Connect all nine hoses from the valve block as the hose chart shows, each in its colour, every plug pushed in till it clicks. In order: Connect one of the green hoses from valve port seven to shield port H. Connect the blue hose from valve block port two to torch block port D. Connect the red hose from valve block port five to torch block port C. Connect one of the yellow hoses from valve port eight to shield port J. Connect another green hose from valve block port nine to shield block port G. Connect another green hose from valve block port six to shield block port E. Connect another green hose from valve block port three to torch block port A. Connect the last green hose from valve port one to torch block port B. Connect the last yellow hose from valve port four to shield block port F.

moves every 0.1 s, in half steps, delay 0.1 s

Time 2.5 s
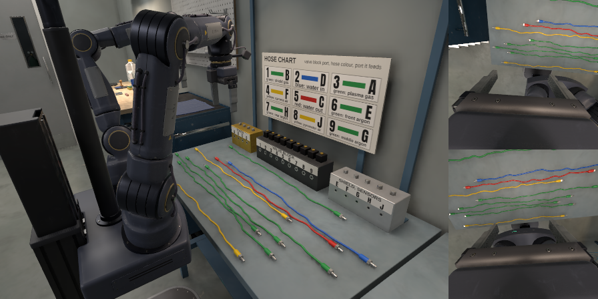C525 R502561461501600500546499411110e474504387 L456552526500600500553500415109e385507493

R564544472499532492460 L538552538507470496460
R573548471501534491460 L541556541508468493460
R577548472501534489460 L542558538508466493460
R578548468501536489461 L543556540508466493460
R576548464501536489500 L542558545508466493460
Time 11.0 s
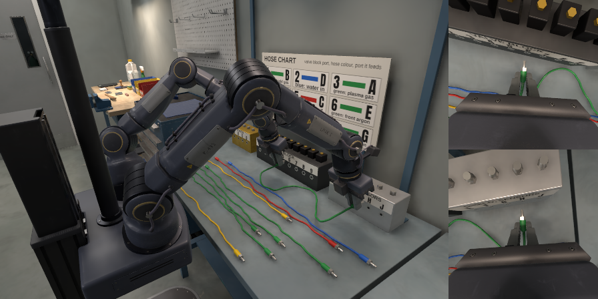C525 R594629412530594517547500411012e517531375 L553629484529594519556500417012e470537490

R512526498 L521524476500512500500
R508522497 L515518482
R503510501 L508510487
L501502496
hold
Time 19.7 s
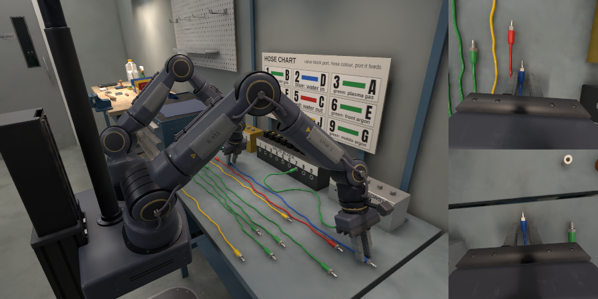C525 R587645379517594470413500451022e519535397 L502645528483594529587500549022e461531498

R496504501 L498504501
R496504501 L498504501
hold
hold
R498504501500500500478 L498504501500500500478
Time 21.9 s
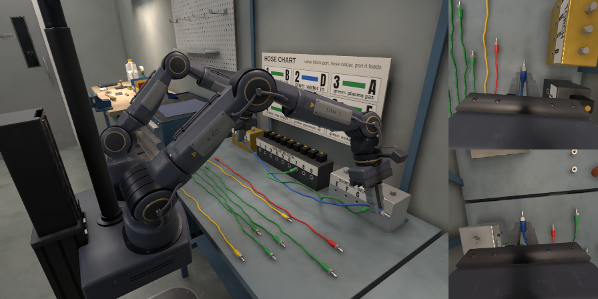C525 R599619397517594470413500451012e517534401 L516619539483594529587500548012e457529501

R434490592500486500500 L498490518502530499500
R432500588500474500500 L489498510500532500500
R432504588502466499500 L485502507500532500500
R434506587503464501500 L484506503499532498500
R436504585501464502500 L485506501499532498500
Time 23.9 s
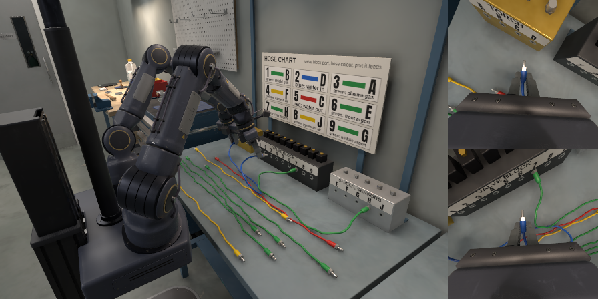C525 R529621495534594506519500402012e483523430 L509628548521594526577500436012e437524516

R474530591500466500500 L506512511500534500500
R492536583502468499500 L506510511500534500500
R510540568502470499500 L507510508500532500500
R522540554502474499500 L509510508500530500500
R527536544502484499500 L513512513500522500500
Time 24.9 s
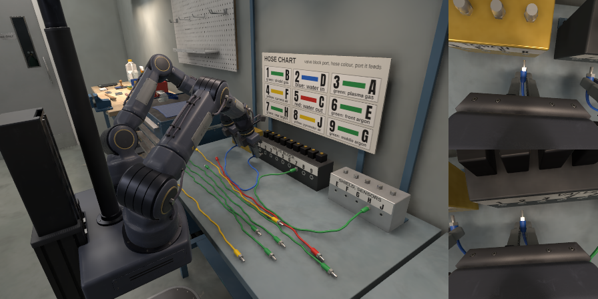C525 R533636523530594517549500413012e491545446 L515635555529594517550500413012e436533528

R501498496
hold
hold
L499498498
L501498496
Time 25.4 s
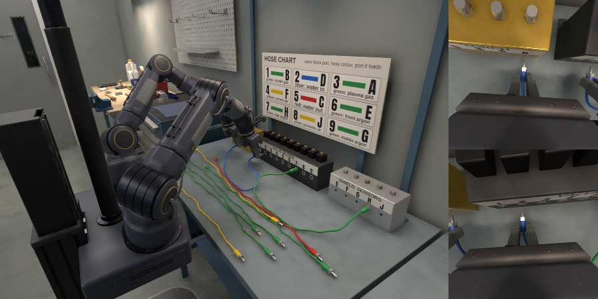C525 R533636523530594517549500413012e491545446 L515635555529594517550500413012e436533528

R501496496
L501498496
hold
hold
hold
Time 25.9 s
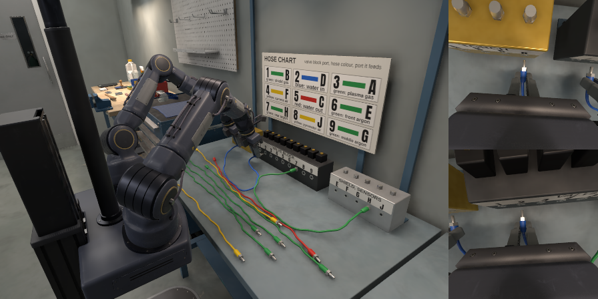C525 R533636523530594517549500413012e492545446 L515635555529594517550500413012e436533528

hold
hold
hold
hold
hold
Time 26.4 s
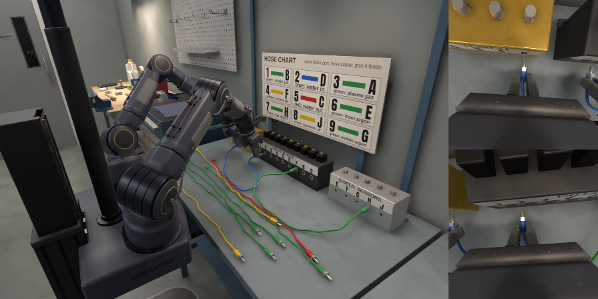C525 R533636523530594517549500413012e492545446 L515635555529594517550500413012e436533528

hold
hold
hold
hold
hold
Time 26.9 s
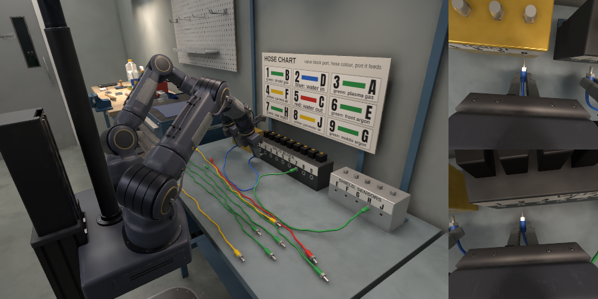C525 R533636523530594517549500413012e492545446 L515635555529594517550500413012e436533528

hold
hold
hold
hold
hold
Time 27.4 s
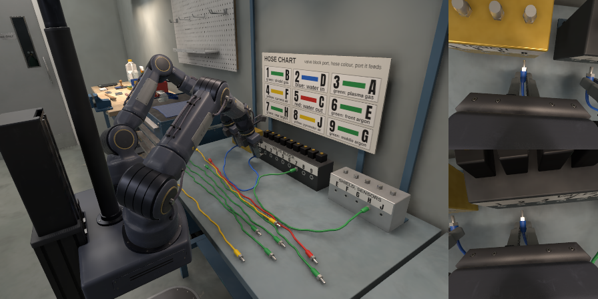C525 R533636523530594517549500413012e492545446 L515635555529594517550500413012e436533528

hold
hold
hold
R504496501 L503498501
R509494503 L508498504
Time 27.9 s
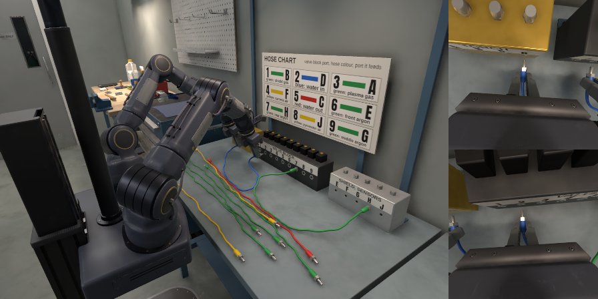C525 R533635523530594517549500413012e492545446 L515635555529594517550500413012e436533528

R514494504 L510498505
R511496503 L510498505
R512498504 L510498505e504516511
R510498505 L510498505e504516511
R509500501500500500500 Le504510505
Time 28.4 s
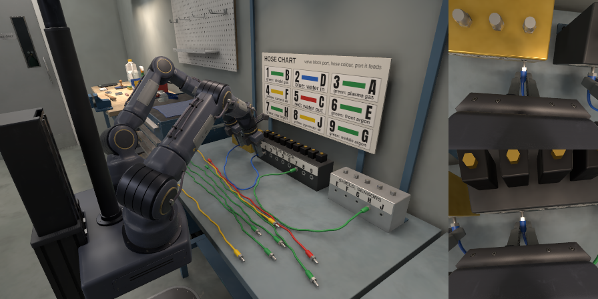C525 R536635525530594517549500413012e493548447 L518635557529594517550500413012e437535529

L503498503
R504500499 L503498501
hold
hold
hold
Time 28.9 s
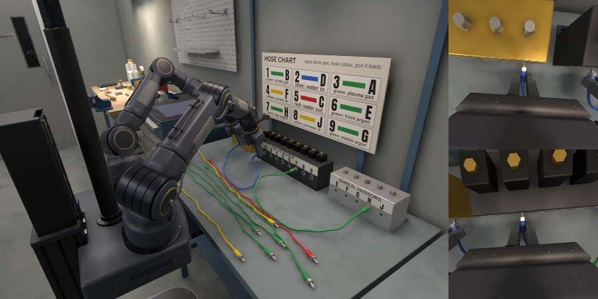C525 R537635525530594517549500413012e494549447 L518635557529594516550500413012e438536529

hold
hold
hold
hold
hold
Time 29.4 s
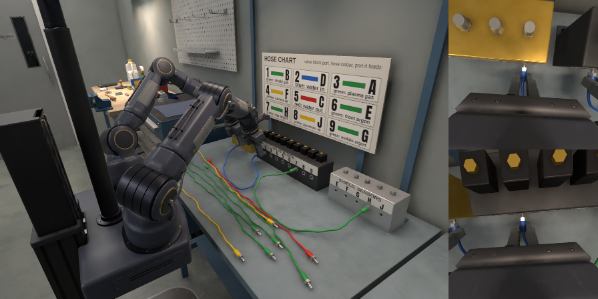C525 R537635525530594517549500413012e494549447 L518635557529594517550500413012e438536529

hold
hold
hold
hold
hold
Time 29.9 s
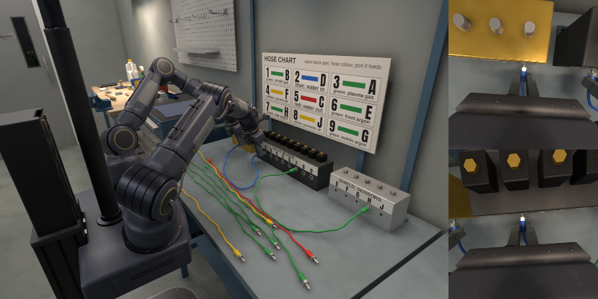C525 R537635525530594517549500413012e494549447 L518635557529594517550500413012e438536529

hold
hold
hold
hold
hold
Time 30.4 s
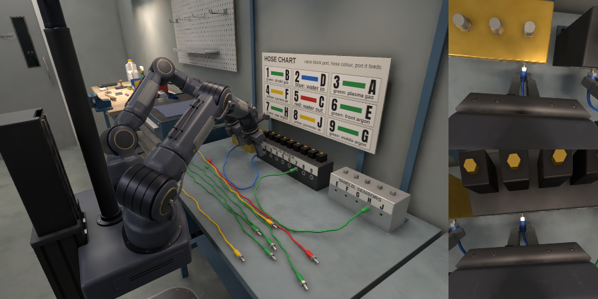C525 R537635525530594517549500413012e494549447 L518635557529594517550500413012e438536529

R509500501 L508498504
R515498508 L515498508
R520498508 L520500508
R523498511 L522500509501500497500
R523498511 L522500509
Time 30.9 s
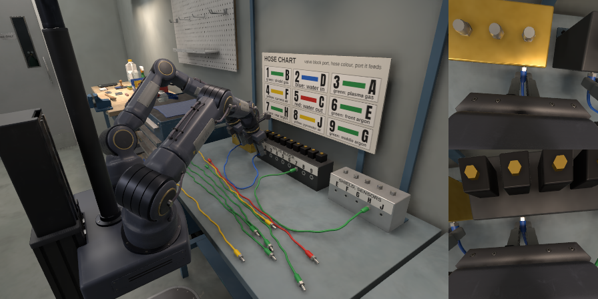C525 R539635526529594516549500413012e495552448 L520635558528595516550500413012e440538530

R518498509
R513498506 L512500504
R508498504 L507500502
R504496499 L502500499
R501496497 L499500496
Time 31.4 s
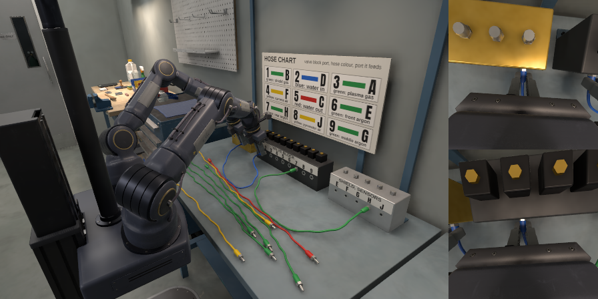C525 R539635526529594516549500413012e495552448 L520635558528594516550500413012e440538530

R501496496 L499500496
L499500496
hold
hold
hold
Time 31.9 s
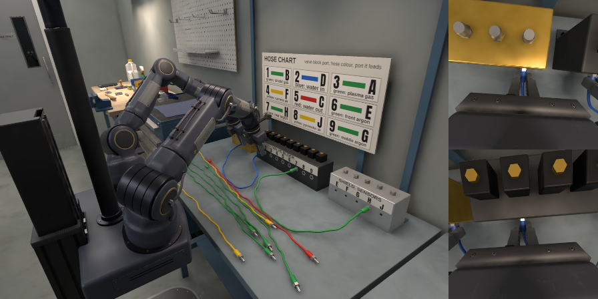C525 R539635526529594517550500413012e494550448 L520635558529594517550500413012e439537530

hold
hold
hold
hold
hold
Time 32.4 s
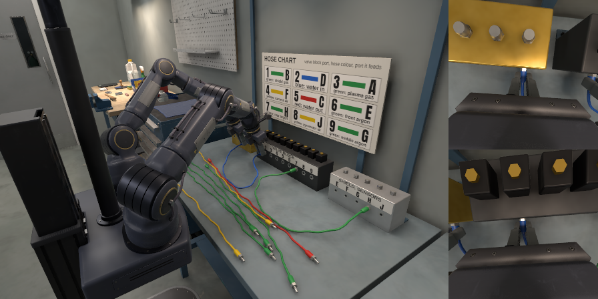C525 R539635526529594517550500413012e494550447 L520635558530594517550500413012e439537529

hold
hold
hold
hold
hold
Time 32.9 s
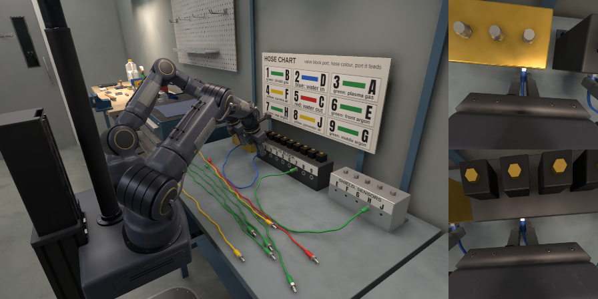C525 R539635526530594517550500413012e494550447 L520635558530594517550500413012e439537529

hold
hold
hold
hold
hold
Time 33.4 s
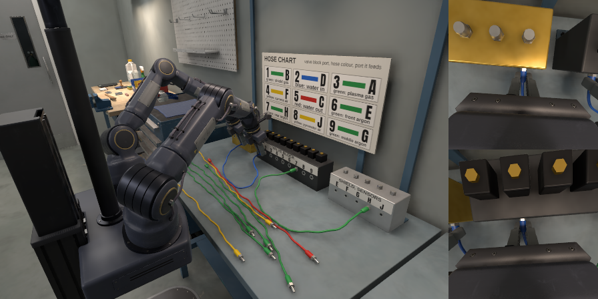C525 R539635526530594517550500413012e494550447 L520635558530594517550500413012e439537529

hold
hold
hold
hold
hold
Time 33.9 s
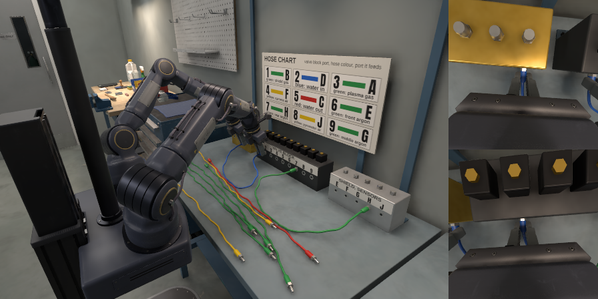C525 R539635526529594517550500413012e494550447 L520635558530594517550500413012e439537529

hold
hold
hold
hold
hold
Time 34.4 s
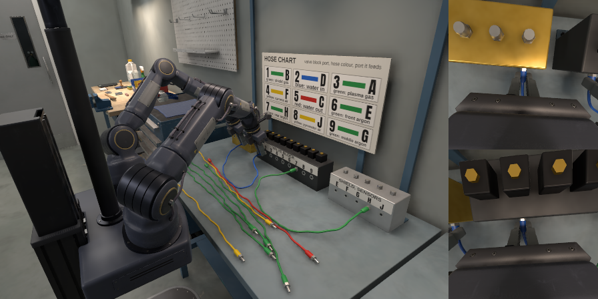C525 R539635526530594517550500413012e494550447 L520635558530594517550500413012e439537529

R501496497500500500515 L497500497500500500515
R501496497500500500510 L497500497500500500510
hold
hold
R497498497 L499496498
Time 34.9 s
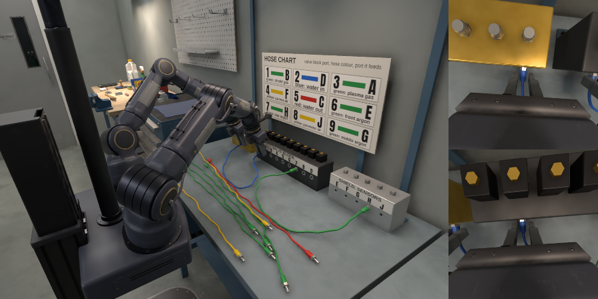C525 R539634526529594517550500413022e495550447 L520635558530594517550500413022e439537529

R489482493 L494484496
R483460487500502500500 L487468492
R482442466502512499500 L482460489500492500500
R489436442500524500500e489436461 L480464490500482500500
R502448419500530500500 L477468489500476500500
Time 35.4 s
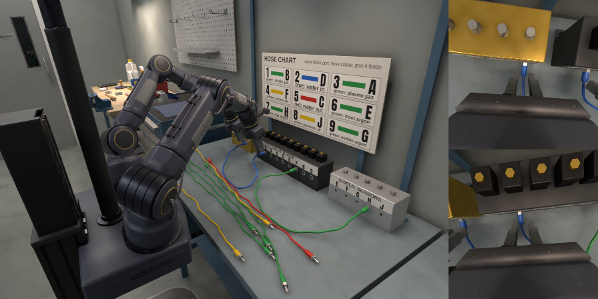C525 R536626521531594516545500410022e492544445 L517629557529594518553500415022e436533528

R514472404500534500500 L477472487500472500500
R525488392500534500500 L474476486500470500500
R530494387498536501500 L472476484501470502500
R533498385498536501500 L468480486501470502500
R533504390500534500500 L468488486500470500500
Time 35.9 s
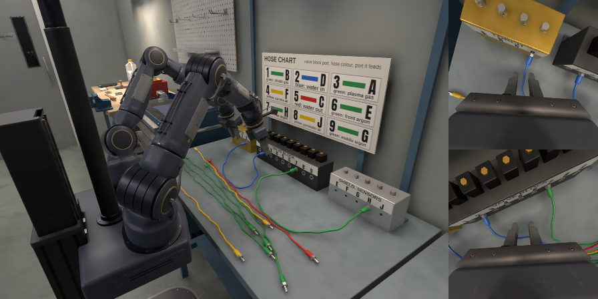C525 R542620492534594504512500401022e490526429 L510622554522594526575500434022e433524519

R532504394500534500500 L467494484500472500500
R530502395500534500500 L466494482500472500500
R529500397498534501500 L465496482500470500500
R531500397498534501500 L463500483500470500500
R531500399500534500500 L463504483500472500500
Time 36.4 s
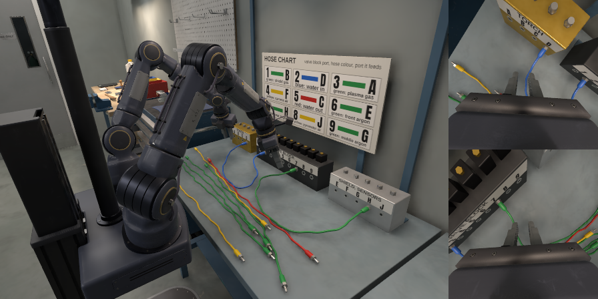C525 R550621468534594495484500401022e491520421 L501622550516594530589500454022e432520514

R531498397500534500500 L465504482500472500500
R530498395500534500500 L465506482500470500500
R531500392500536500500 L463508483501470502500
R531502392500536500500 L463508483501470502500
R529502397498534501500e516498467 L465504484500472500500e497496492
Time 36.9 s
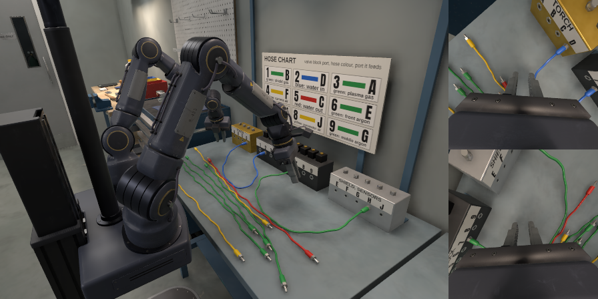C525 R558622440530594485454500411022e492517411 L492624546507594533598500479022e432516509

R526500396497534499500 L463506485500470500500
R524498397499534498500 L463508485500470500500
R523502399500532500500 L465512484500472500500
R527506398500532500500 L468514486500470500500
R525518411500530500500 L472518484500470500500
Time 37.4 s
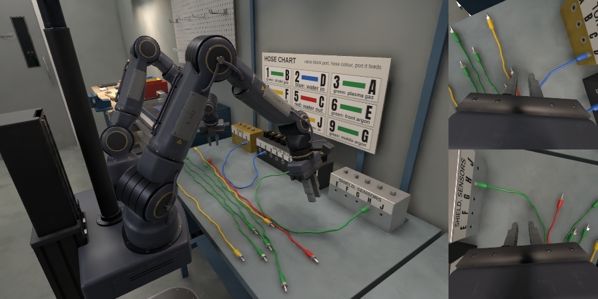C525 R566623410523594475427500432022e497516402 L482627542497594534600500509022e432515506

R523532425500528500500 L472522486500470500500
R514544449500524500500 L477526489498472501500
R508550466500520500500 L480532492498472501500
R502546482499514498500 L487532494500478500500
R501538491499510498500 L494528494500484500500
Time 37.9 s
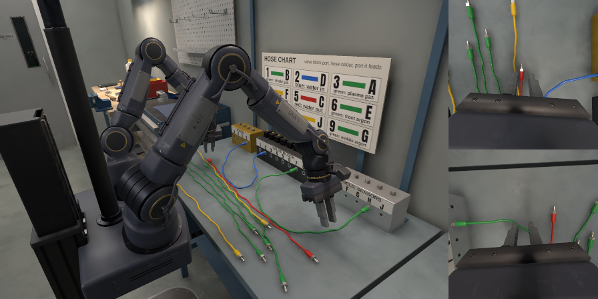C525 R570633398518594471415500447022e504521402 L477633540489594532595500532022e436517505

R499522496 L497516497
R498508501500502500500 L499506498500498500500
hold
R498498501
hold
hold
L497500499
R498498501
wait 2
